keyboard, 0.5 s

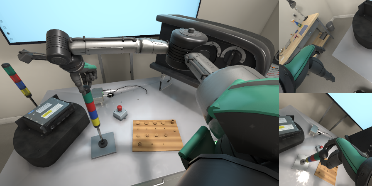R -215 295 403, 0 100 -1, -7 1 100, 35, tips 15 25 124, 24 75 125, 6 74 125, -10 41 57, -22 40 52. L -507 469 58, 1 100 -1, 97 -1 -23, 96, tips 15 12 123, 21 -106 124, 4 -106 125, -13 -107 122, -28 -104 102. Base. Head -42 38. Camera 1487, 0 62 79, 100 0 0

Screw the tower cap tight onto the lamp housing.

R> x1 index 0 -2 0 middle 0 -1 0
